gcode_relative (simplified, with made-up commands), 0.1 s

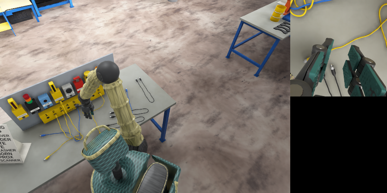R 564 -372 158, 5 1 -100, 23 -97 0, 30. Base. Camera -204 239 1433, 27 -59 -76, -90 -43 1

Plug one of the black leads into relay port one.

G91 G1 X-17.5 Y-9.6 Z-8.2 A-0.2 B0.3 C5.0 S29.7
